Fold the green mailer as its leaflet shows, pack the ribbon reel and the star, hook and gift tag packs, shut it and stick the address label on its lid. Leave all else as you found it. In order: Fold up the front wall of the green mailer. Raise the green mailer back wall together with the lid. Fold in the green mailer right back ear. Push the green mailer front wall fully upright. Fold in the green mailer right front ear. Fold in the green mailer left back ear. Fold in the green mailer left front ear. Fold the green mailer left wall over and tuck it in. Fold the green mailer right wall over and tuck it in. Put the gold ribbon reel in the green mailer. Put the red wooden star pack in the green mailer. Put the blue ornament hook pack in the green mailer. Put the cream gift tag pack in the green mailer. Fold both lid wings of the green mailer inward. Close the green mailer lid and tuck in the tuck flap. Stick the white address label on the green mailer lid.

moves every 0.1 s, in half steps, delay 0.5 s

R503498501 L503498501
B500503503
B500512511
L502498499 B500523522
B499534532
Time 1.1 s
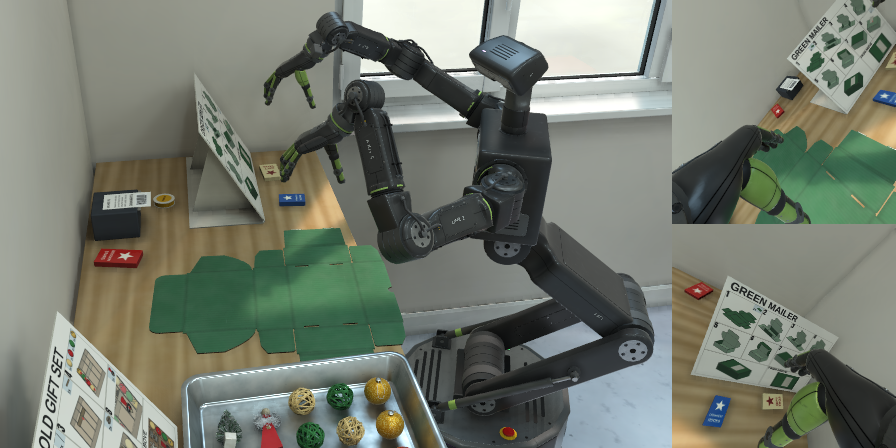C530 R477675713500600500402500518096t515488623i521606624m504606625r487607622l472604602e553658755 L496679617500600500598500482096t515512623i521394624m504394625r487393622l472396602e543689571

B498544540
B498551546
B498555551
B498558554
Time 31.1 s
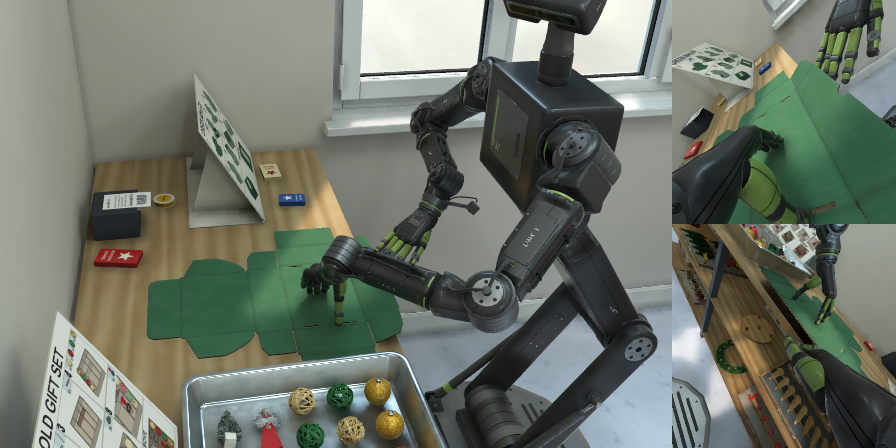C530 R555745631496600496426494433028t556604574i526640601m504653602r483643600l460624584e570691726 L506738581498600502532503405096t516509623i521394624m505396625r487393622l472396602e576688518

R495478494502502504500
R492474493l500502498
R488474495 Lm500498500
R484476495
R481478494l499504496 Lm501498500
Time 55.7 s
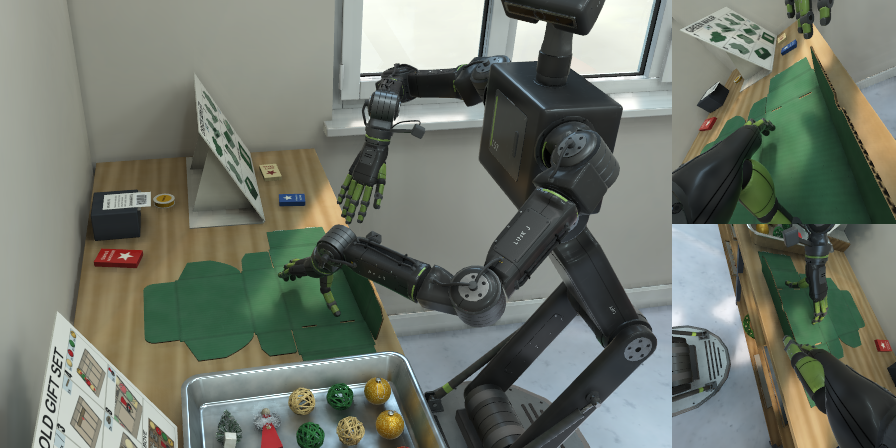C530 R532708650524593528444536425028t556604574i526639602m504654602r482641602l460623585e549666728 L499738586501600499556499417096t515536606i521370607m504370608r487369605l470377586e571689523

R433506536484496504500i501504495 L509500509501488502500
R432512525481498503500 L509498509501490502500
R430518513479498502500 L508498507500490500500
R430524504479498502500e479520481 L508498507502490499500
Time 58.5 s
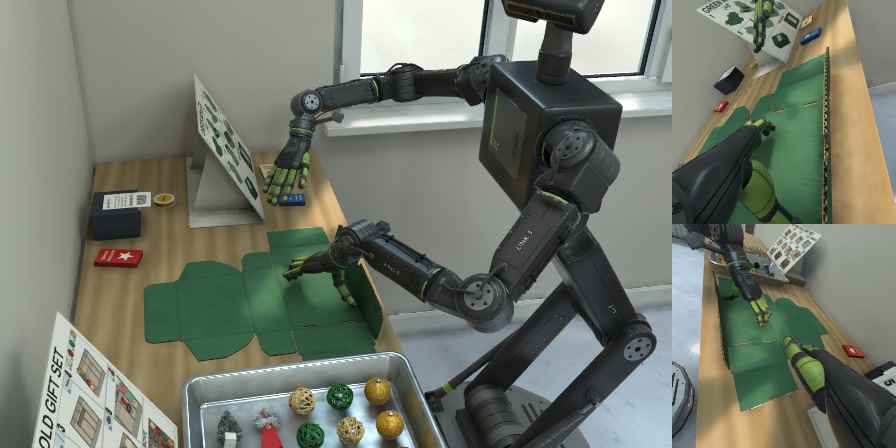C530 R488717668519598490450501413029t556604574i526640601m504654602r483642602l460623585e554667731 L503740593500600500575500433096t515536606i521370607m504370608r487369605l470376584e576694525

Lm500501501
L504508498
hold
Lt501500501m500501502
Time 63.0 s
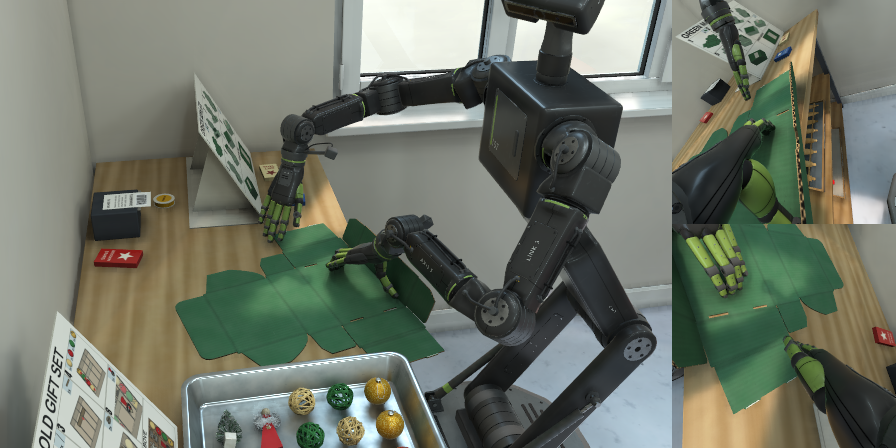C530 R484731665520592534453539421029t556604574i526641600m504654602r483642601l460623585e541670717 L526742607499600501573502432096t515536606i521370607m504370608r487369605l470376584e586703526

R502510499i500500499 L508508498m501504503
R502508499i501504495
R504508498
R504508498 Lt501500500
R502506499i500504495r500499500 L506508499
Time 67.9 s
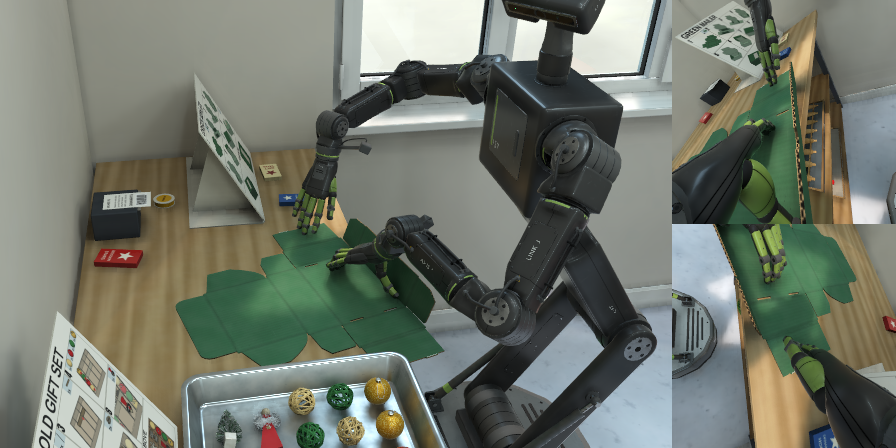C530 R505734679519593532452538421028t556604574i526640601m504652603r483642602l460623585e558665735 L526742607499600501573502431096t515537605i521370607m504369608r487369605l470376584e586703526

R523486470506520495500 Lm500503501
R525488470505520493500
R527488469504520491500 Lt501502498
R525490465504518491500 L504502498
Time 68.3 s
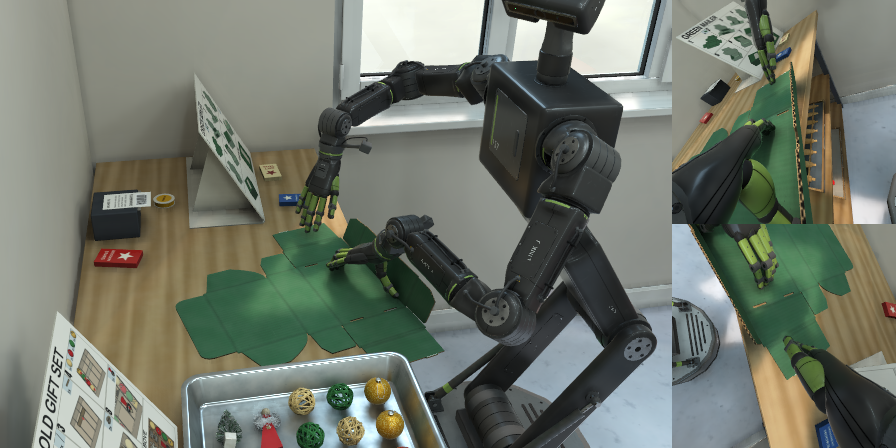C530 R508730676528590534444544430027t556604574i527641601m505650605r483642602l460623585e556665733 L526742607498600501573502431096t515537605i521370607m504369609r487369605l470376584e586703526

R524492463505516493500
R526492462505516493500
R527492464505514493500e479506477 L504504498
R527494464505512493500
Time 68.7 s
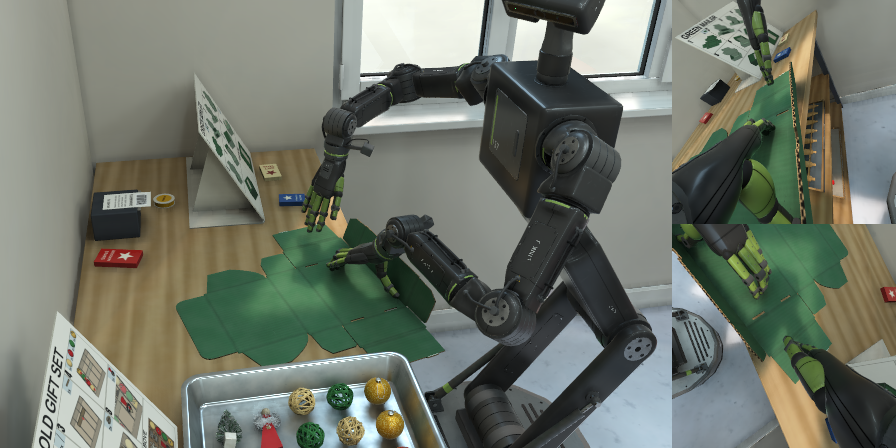C530 R514726669538587532435550442029t556604574i527641601m504653602r483642602l460623585e553667731 L527742607499600501573502431096t515537605i521370607m504369608r487369605l470376584e586703526

R525494465504514494500 Lm500503502
R526494467504514494500
R526494467505514493500
R527494469505514493500
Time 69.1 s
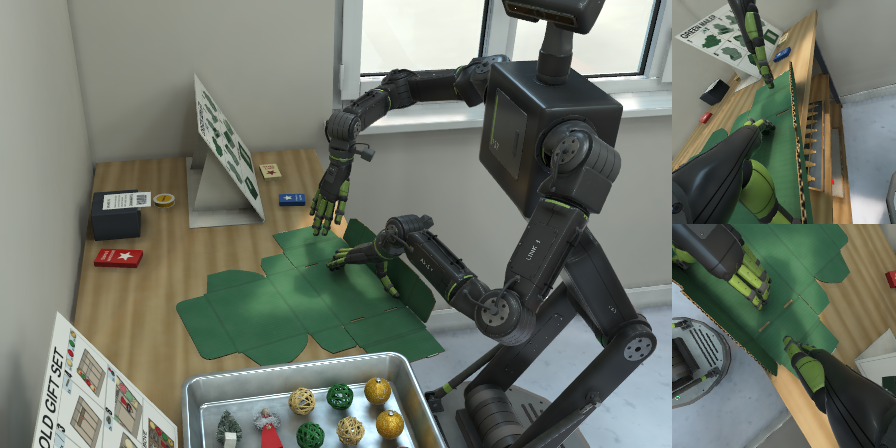C530 R519725662547583530431555453029t556604574i527641601m504653602r483642602l460623585e549669726 L527742607499600501573501431096t515537605i521370607m504370608r487369605l470376584e586703526

R529496472504514494500
R530500480503510496500 Lm500503503
R531504486501506497500 Lt500502499
R531504491
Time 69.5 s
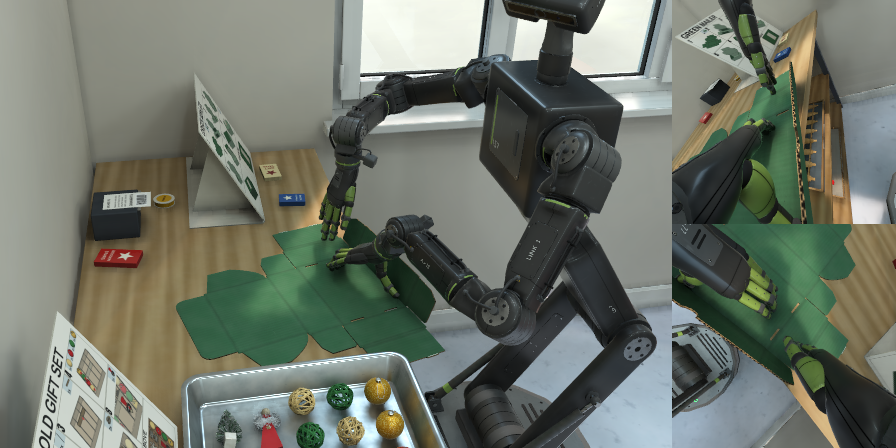C530 R524724655553580527430560461029t556604574i527641601m504653602r483642602l460623585e546671721 L527742607499600501573502431096t515537605i521370607m504370608r487369605l470376584e586702526

R532502493500502500500
R531502495500504500500
R532502497500506500500 Lm500503502
R532500497500510500500 Lt500501498
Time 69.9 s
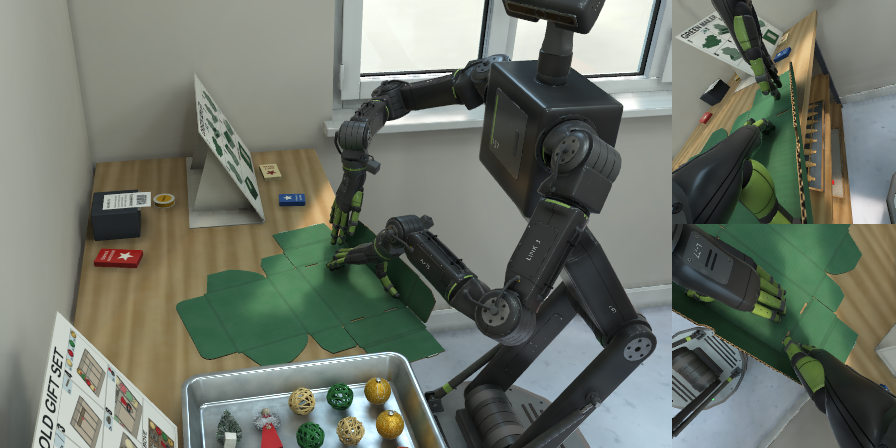C530 R531723649560576524429564471029t556604574i527641600m504653602r483642602l460623585e543674717 L527742607499600501573502431096t515537605i521370607m504370608r487369605l470376584e586702526

R534498496500514500500r500503496 L504502498
R536498495500514500500i500502497
R535498494500516500500i500502496r500502497 L504504498t500501500m499503501
R535500494499516498500r499502496 Lt501500501
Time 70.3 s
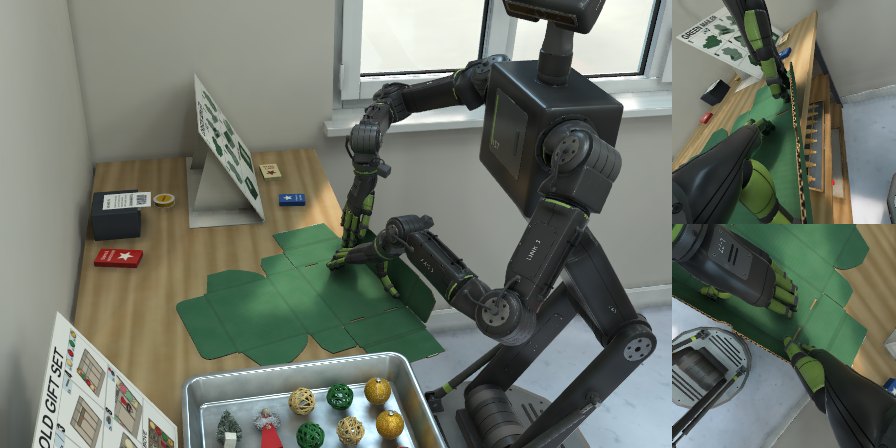C530 R537724647561576522429565473029t556604574i527641600m504653602r483642601l460623585e545675717 L527742607499600501573502431096t515537605i521370607m504370609r487369605l470376584e586702526

R536500491501516497500i500503495r499502496 Lt500499501m498503501
R535498489502516499500i500502497r499502496 L504502498t498499501m498502501
R533500490502514499500i500502497m501499501r500502496 Lt499499501
R527500491499512498500i500502496r500502495 Lt500499501
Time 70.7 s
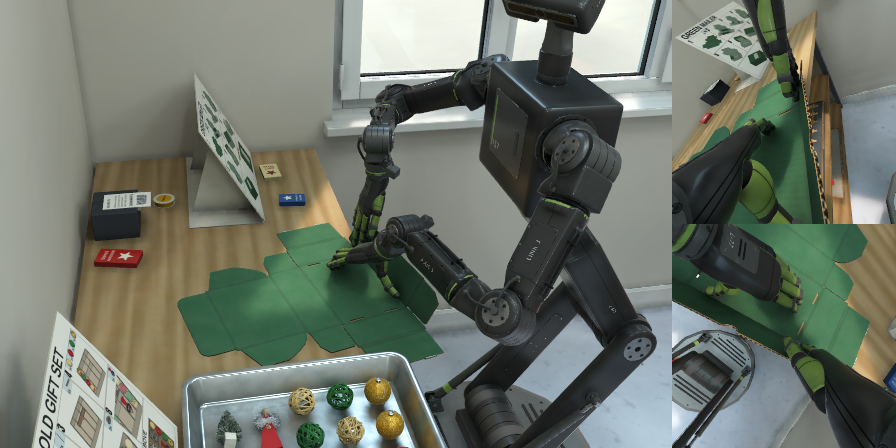C530 R544724646562577517426564479029t556604574i527641600m504653602r483644599l460623585e547677719 L527742607499600501573502431096t514537605i521370607m505370609r487369605l470376584e586702526

R520500495499508498500
R512500496i501502496m500497503r500503495
Ri501502495m500496505r500500501 Lm499501502
Ri501503494m500495506
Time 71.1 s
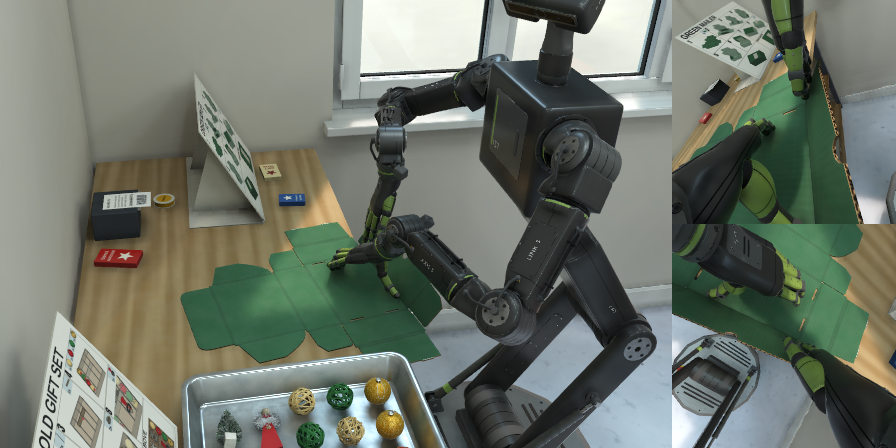C530 R551724644563577509424564489030t556604574i526643598m504655600r482644599l460623585e548679718 L527742607499600501573501431096t515537606i521370607m504371608r487369605l470376584e586702526

Ri501503493 Lt501499501
Ri501504492m501494507 Lt501499500
Ri500501499m501493507
Ri500498504m501493508 Lm499500501
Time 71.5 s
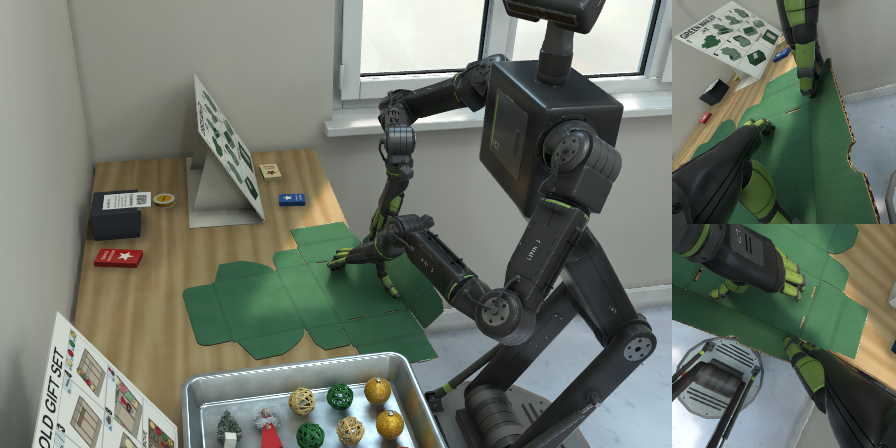C530 R554724643563577505423563493032t556604574i526643597m504656598r482646594l460623585e549680718 L527742607499600501573501431096t514536606i521370607m504370608r487369605l470376584e586702526

Ri499496506m501493508 L501502497
Lt501500501
L502498499
L502496499
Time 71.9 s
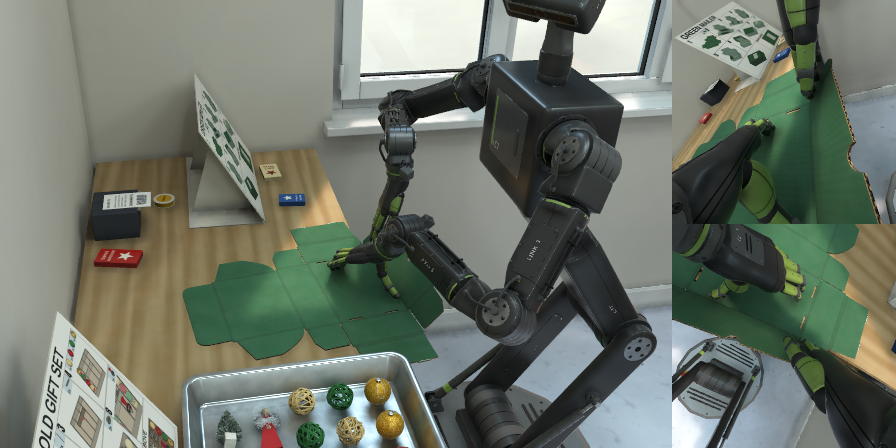C530 R554724642563577505423563493033t556604574i527646592m504656598r482645597l460623585e549680718 L527742607499600501573501431096t515536606i521370607m504370609r487369605l470376584e586702526

Rm500495505 L502496499
L502494499t499500500m499501500
Rm499497503
Lm500500499
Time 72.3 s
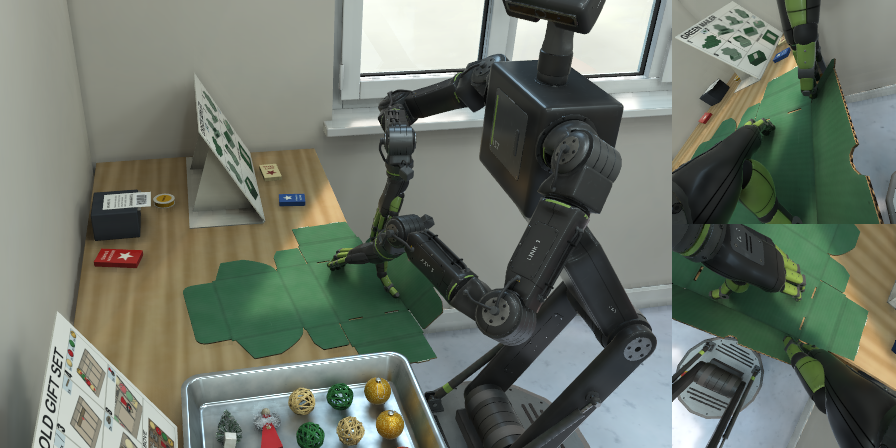C530 R554724642563577505423563493029t556604574i527642599m505654602r482645597l460623585e549680718 L527742607499600501573501431096t515536606i521370607m504369609r487369605l470376584e586702526

Lm501499499
hold
Rm499499501
Rm499500500
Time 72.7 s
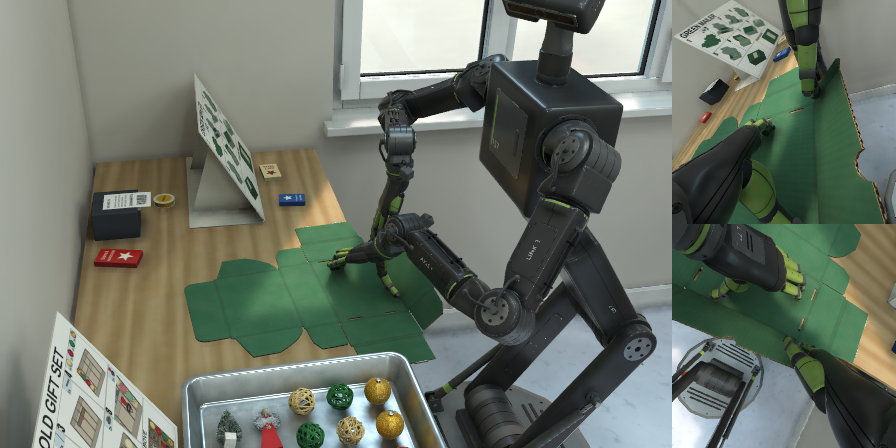C530 R554724642563577505423563493027t556604574i526641600m505651605r482645597l460623585e549680718 L527742607500600500573500431096t516536607i521370607m503370609r487369605l470376584e586702526

R500496500501500497500
R489484501502500495500m499501500
R479470506500496496500m499501500e485478501
R471460517500488500500m500501499
R471458528498480505500m500502497
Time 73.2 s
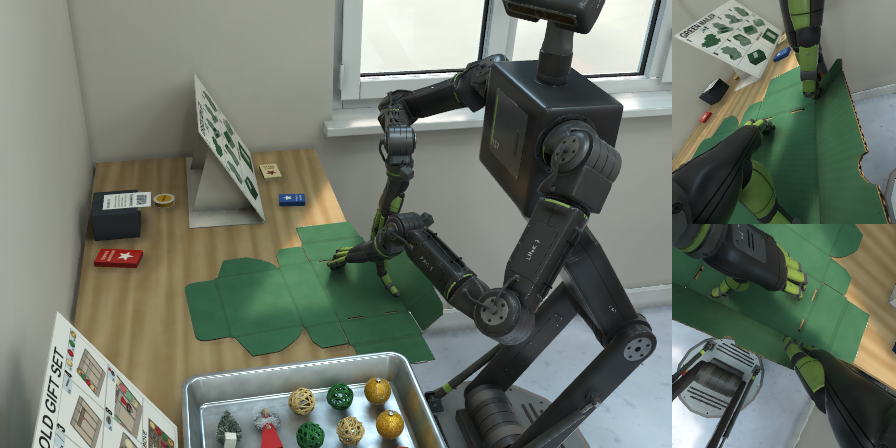C530 R555724642564577505423564493027t556604574i526641600m505650605r482645597l460623585e549680718 L527742607500600500573500432096t515536607i521370607m504370608r487369605l470376584e585702527

R475462535497474508500m501502497
R479470538498472510500
R477478539497472513500m500503496
R476486537496472511500
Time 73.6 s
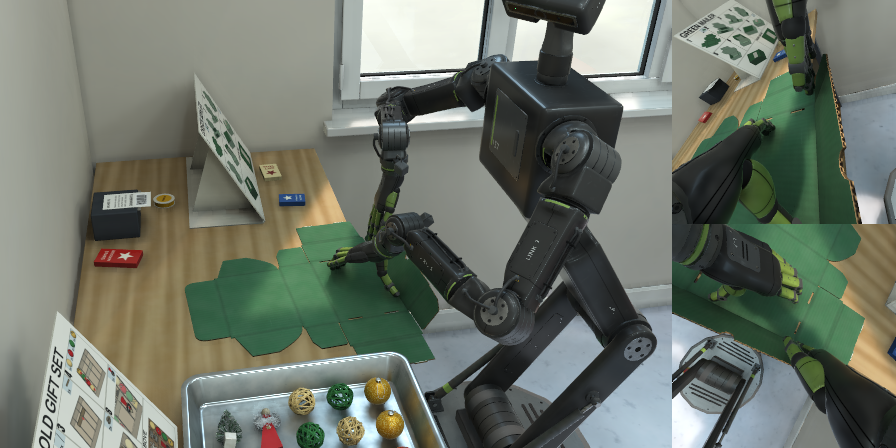C530 R551720644565576507425565491028t556604574i526641600m504652604r482645597l460623585e547678718 L527742607500600500573500432096t515536607i521370607m504370608r487369605l470376584e585702526

R471492537493472513500
R464498536488474513500
R460504536486478512500
R456506533484478513500
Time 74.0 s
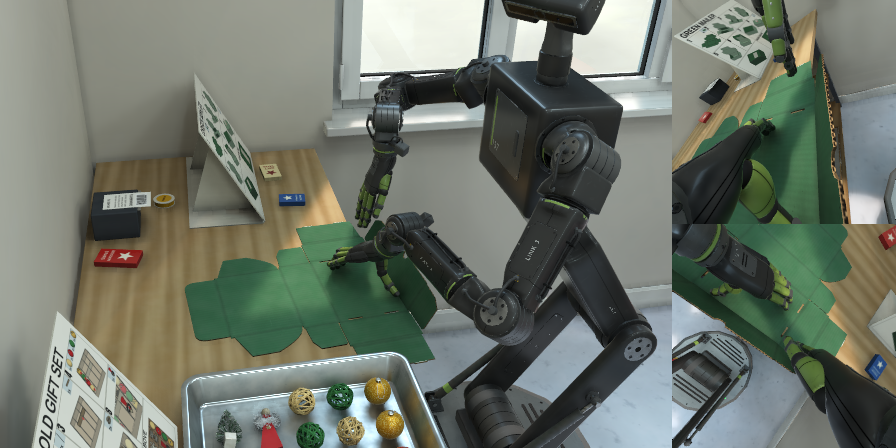C530 R545713652558580517424560476028t556604574i526641600m505651605r482645597l460623585e548671724 L527741607500600500573500432096t515536607i521370607m504370608r487369605l470376584e585702526

R451506531482478513500
R446508531482478513500
R441510530482478513500
R437512525482478513500
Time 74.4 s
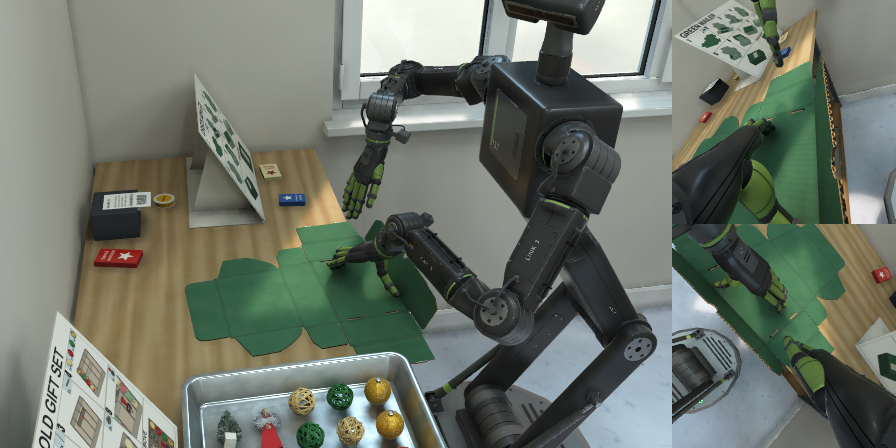C530 R537712660546586522426551457028t556604574i526641600m504651605r482645597l460623585e554665732 L527741607500600500573500432096t515536607i521370607m504370608r487369605l470376584e585702526

R435514517482480513500
R434518506481480512500
R429520498479480511500
R426524490478482509500
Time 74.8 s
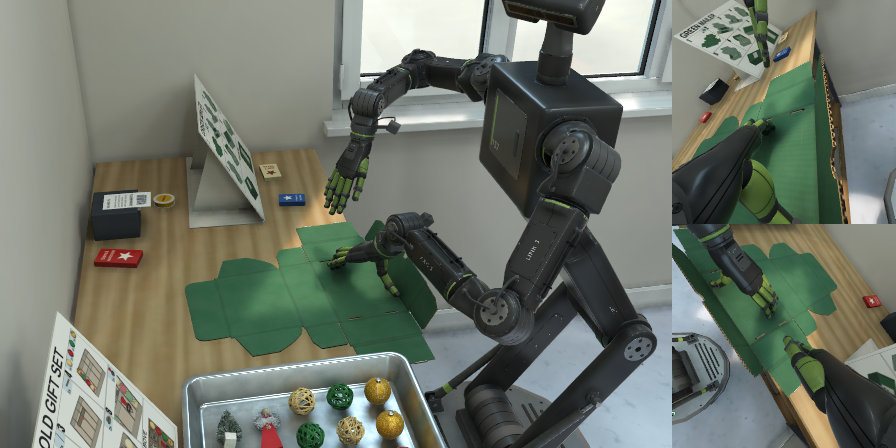C530 R525715667534592517430537439028t556604574i526641600m504651605r482645597l460623585e563659739 L527741607500600500573500432096t515536607i521370607m504370608r487369605l470376584e585702526

R425528484479486506500
R425532480480488505500e459538458
R427536476482488505500
R435536477485490505500
